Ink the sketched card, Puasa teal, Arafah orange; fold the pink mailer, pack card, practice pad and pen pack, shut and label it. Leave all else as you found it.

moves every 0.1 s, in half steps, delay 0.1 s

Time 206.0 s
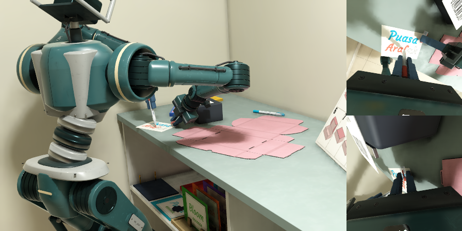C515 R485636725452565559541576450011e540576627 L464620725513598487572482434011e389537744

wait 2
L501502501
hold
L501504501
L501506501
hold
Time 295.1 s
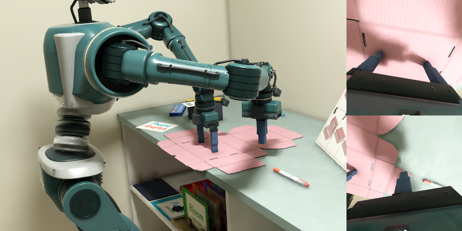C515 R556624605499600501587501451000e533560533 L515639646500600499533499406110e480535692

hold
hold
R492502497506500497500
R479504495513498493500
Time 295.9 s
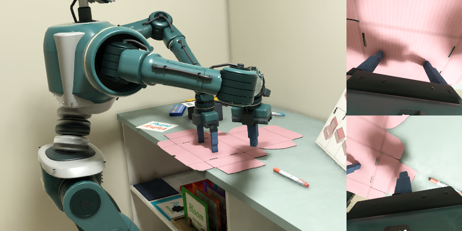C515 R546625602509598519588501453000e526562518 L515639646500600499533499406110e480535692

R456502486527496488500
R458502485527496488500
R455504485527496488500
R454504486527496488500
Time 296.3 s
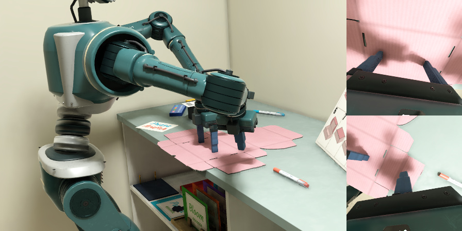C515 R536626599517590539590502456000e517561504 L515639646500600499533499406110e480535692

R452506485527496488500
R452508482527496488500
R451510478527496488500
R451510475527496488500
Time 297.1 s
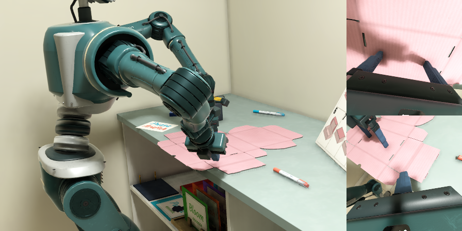C515 R516629590528566570592501462000e497555486 L515639646500600499533499406110e480535692

R474508484513498493500
R475508485513498493500
R475510485513498493500
R472522485514498495500
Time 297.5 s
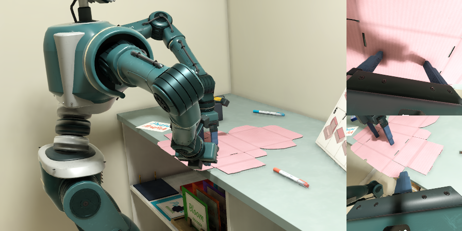C515 R510631586530557576593500463000e494553485 L515639646500600499533499406110e480535692

R471534487516498493500
R476548495511498495500
R486558505
R488554522
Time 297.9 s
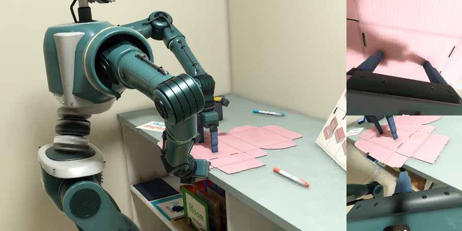C515 R505641585531550581593500464000e496561487 L515639646500600499533499406110e480535692

R483542541
R479526559
R471512571
R468502580
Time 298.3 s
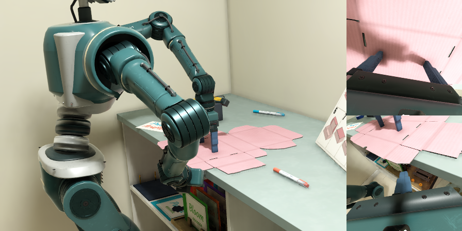C515 R500647597531550581593500464000e498576493 L515639646500600499533499406110e480535692

R467500581e517568550
R471498569e517556547
R480498549e512540536
R489500527
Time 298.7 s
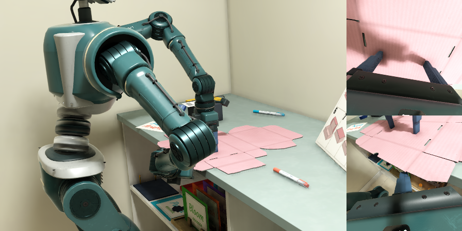C515 R494647612531550581593500464000e501589503 L515639646500600499533499406110e480535692

hold
R501500501
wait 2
R500496503
R498492504
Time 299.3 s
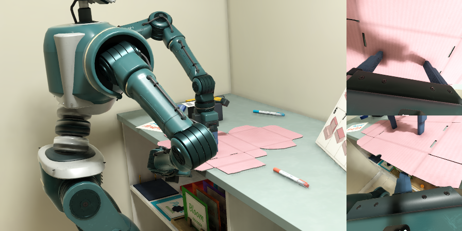C515 R494647613531550581593500464000e501590504 L515639646500600499533499406110e480535692

R497486508
R497480511
R497476508
R497474506
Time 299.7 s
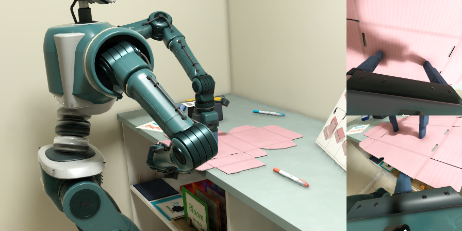C515 R493643614531550581593500464000e502590504 L515639646500600499533499406110e480535692

R500474503
R501470501
R506470503
R508472503
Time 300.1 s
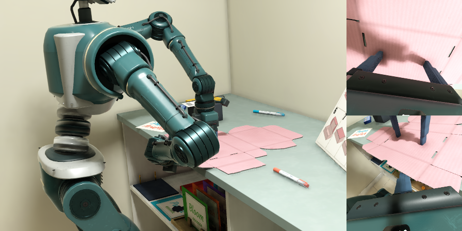C515 R493638615531550581593500464000e503588504 L515639646500600499533499406110e480535692

R511474506
R513476507
R517478509
R518480510
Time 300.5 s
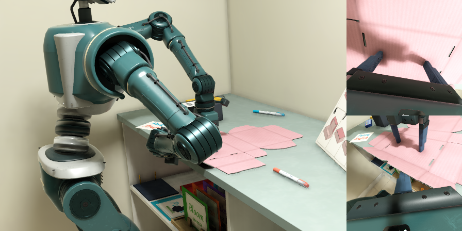C515 R495633616531550581593500464000e505586504 L515639646500600499533499406110e480535692

R522482512
R524486513e517488506
R527490513e517488509
R529494513e515492507
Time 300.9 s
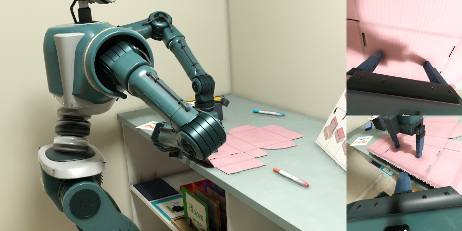C515 R499629618531550581593500464000e508583505 L515639646500600499533499406110e480535692

R529498513
R529502513
R527506511
R521508508
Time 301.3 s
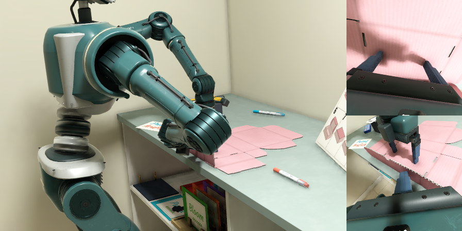C515 R504628620531550581594500465000e510582506 L515639646500600499533499406110e480535692

R513508505
hold
hold
R496506496
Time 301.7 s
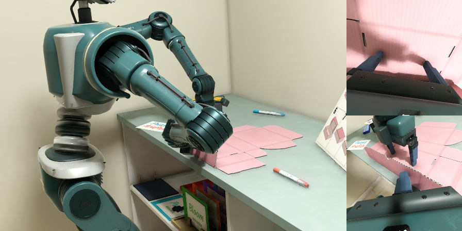C515 R506628621531549581594500465000e510582507 L515639646500600499533499406110e480535692

R486504491
R479504490
R478504488
R478506488
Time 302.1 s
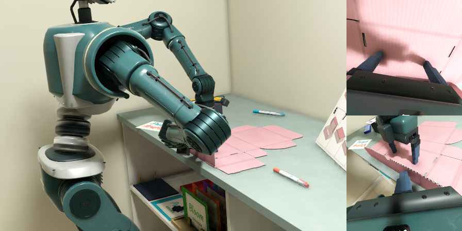C515 R502628619531549581593500464000e508583505 L515639646500600499533499406110e480535692

R480506488
R487504493
hold
hold
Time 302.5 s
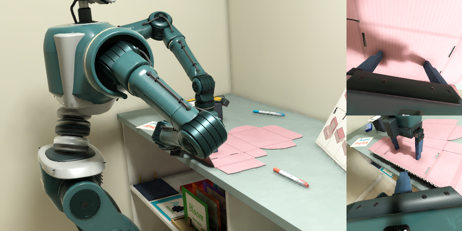C515 R499629617531550581593500464000e507584504 L515639646500600499533499406110e480535692

hold
hold
hold
R500502500
hold
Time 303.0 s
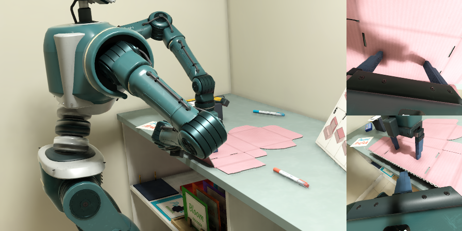C515 R499629617531550581593500464000e507584504 L515639646500600499533499406110e480535692

hold
R503502500
hold
R500502500
R493506498
R486510494
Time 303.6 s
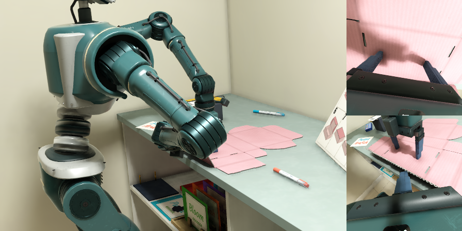C515 R498629617531550581593500464000e506584504 L515639646500600499533499406110e480535692

R485514493
R485518493
R483520494
R485518495
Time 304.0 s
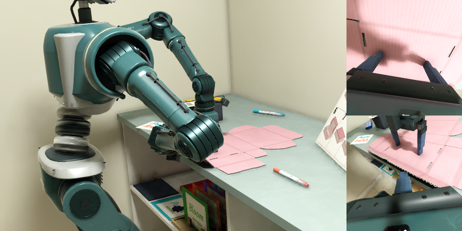C515 R495632616531550581593500464000e504586503 L515639646500600499533499406110e480535692

R492512497
hold
R500500500
hold
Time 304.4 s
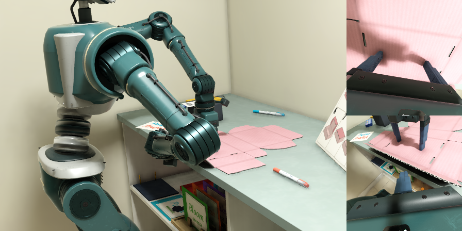C515 R493634615531550581593500464000e503587503 L515639646500600499533499406110e480535692

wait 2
R507498502
R514498503e511490503
R522494506
R525492506
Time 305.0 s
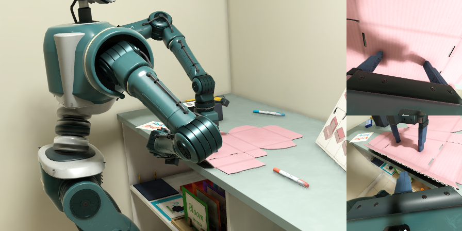C515 R495634615531550581593500464000e504586503 L515639646500600499533499406110e480535692

R525486503
R524480502
R525480501
R525482501
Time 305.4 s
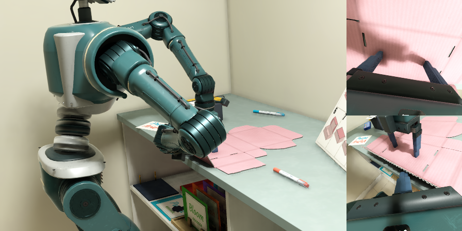C515 R501630616531550581593500465000e507582503 L515639646500600499533499406110e480535692

R530488502
R532492505
R534496509
R534500512
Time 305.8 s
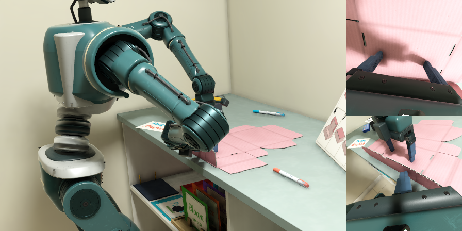C515 R507628617530550581594500465000e509579503 L515639646500600499533499406110e480535692

R532504514
R532508514
R527510511
R521510508
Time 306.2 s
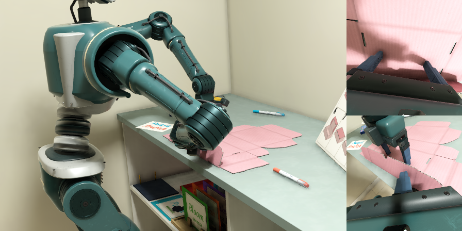C515 R512629620530550581594500465000e510579505 L515639646500600499533499406110e480535692

R514508506
hold
hold
L496512498499498501500e500514503
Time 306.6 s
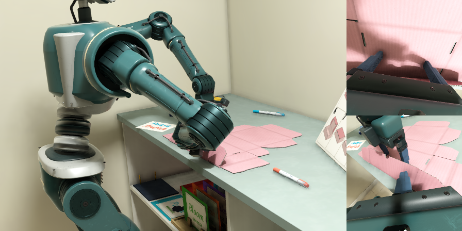C515 R513630620530550581594500465000e511579505 L515639646500600499533499406110e480535692

Re506498503 L496514498499494501500e498518507
L496514498499492501500e498522510
L497516500499490501500e498522510
R506508503500500500500 L497516500499488501500e497522511
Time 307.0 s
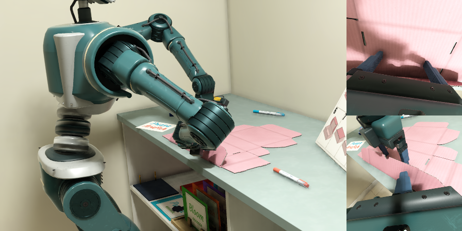C515 R513630620531550581593500465000e511579506 L515639646500600499536499407110e480538693

R507510502 L497516500500488500500e498522507
R506510503 L497516500500488500500e498522507
R506510503 L497518500499488501500e498522507
R504512502 Le500516503
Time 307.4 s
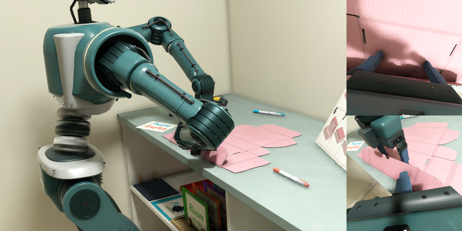C515 R514630621531549581594500465000e511579506 L515639646500600499541499409110e479541695

R504512502
R504512502
R504514502
hold
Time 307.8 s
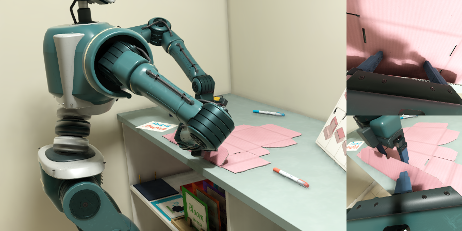C515 R514631621531549582594500465000e511580506 L515639646500600499541499409110e479541695

hold
hold
hold
hold
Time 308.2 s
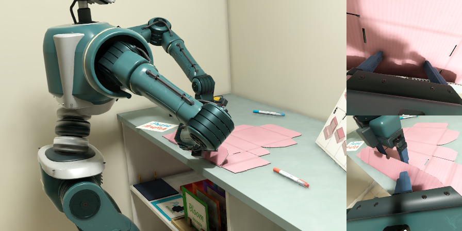C515 R515631621531549582594499465000e511580506 L515639646500600499541499409110e479541695

R506514500
R506516500
R506518500
R506518500
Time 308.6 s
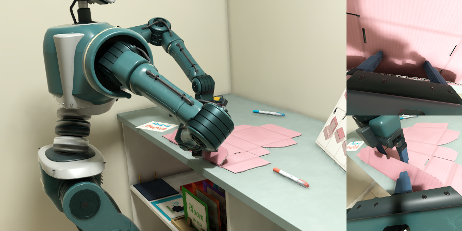C515 R515631621531548582594500465000e511580506 L515639646500600499541499409110e479541695

R506518500
hold
hold
hold
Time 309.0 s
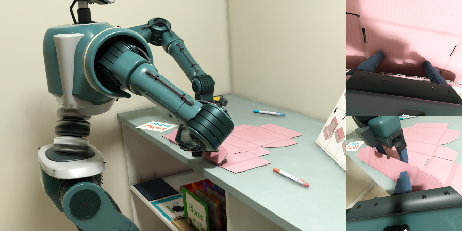C515 R515631621531548582594500465000e511580506 L515639646500600499541499409110e479541695

hold
hold
hold
hold
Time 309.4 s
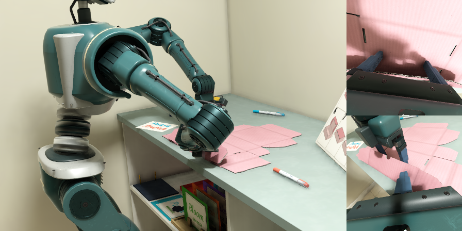C515 R515631621531548582594500465000e511580506 L515639646500600499541499409110e479541695

hold
R504510496
R500504492
R499494487
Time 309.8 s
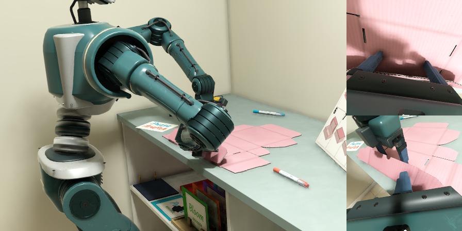C515 R514630621530548582594500465000e511580506 L515639646500600499541499409110e479541695

R496486482
R491484481
R485486484
R478490485
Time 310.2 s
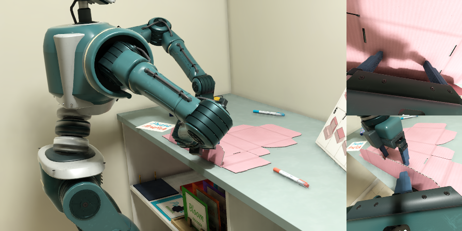C515 R512627617531550581594500465000e510576502 L515639646500600499542499409110e479541695

R473496487
R472502488
R472508488
R472512488
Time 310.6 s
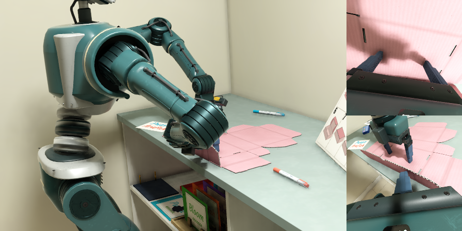C515 R506627614531550581593500465000e507577500 L515639646500600499542499409110e479541695

R475516488
R480516491
R487512493
R493506496
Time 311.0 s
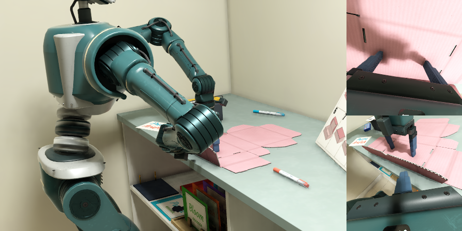C515 R501630612531549581594500465000e504579499 L515639646500600499542499409110e479541695

hold
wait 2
L496512501
L496508501
L496500501
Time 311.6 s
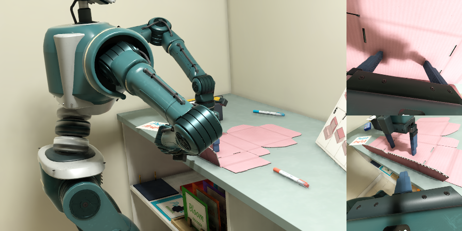C515 R501630611531550581594500465000e504579498 L515639646500600499542499409110e479541695

L497494503500494500500
L510490510500492500500
L522492518500492500500
L518502516500494500500
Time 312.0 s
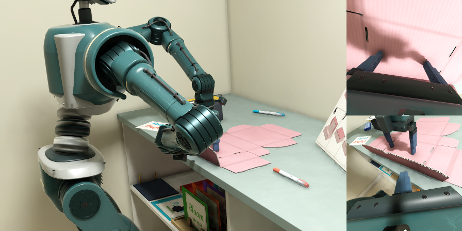C515 R501630611531550581594500465000e504578498 L516637647500600499546499411110e478540697

L510510507500496500500
L503512503
L501512501
L501512501
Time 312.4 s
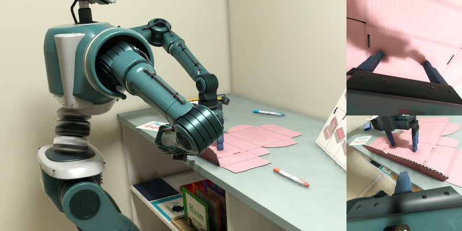C515 R501630611531550581594500465000e504578498 L518639649500600499548499412110e478542697

L500514500
hold
hold
R506500506500498500500 L500516500
R508498512500496500500 L500518500
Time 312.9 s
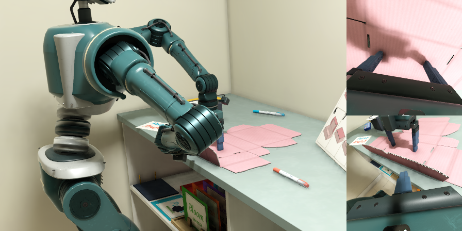C515 R501630612531550581594500465000e504579499 L518639649500600499548499412110e478542697

R511494517500492500500e518494513 L503518500
R512494522499490501500e522492515 L503520500
R516494520e518492513
R519494515499498501500e517492512
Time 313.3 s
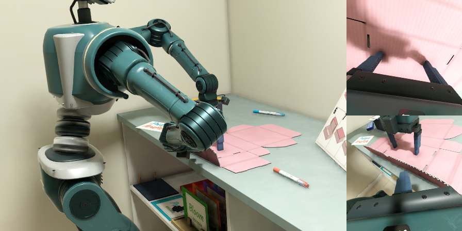C515 R503628616526550583595500470000e508577502 L518639649500600499548499412110e478542697

R522494512496500501500e518492513
R524496513493502501500e519494515
R527496513491504503500e519496517
R525498512491504503500e521496519
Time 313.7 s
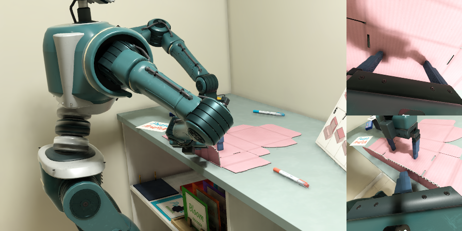C515 R507627618526553580595500469000e512576505 L518639649500600499548499412110e478542697

R527500513491504503500
R528500515491506503500
R528502515493506504500
R525502515493506504500 L500520500500500500500
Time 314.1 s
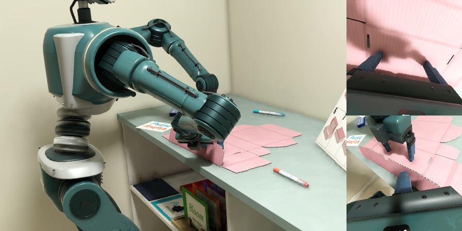C515 R512627621528560575594500466000e517575510 L518639649500600499548499413110e478542697

R525508515491506503500
R525512512491506503500
R525516512491506503500
R524520510491508503500
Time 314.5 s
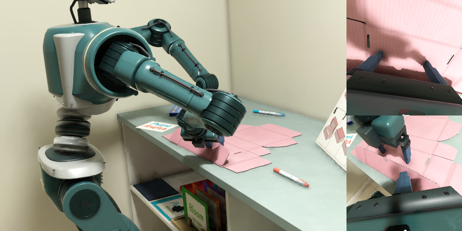C515 R516629623528565570593500462000e520575515 L518639649500600499549499413110e478542696

R521520510
R520520509497502500500
R517520506
hold
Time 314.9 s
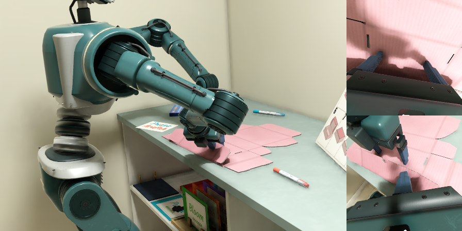C515 R518630624529568568592500460000e521575516 L518639649501600499549499413110e478542696

hold
hold
hold
hold
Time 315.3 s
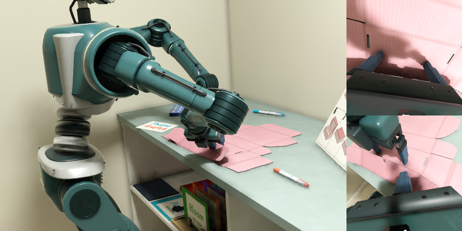C515 R518631624529568568592500460000e521576517 L518639649501600499549499413110e478542696

hold
R513514505
hold
hold
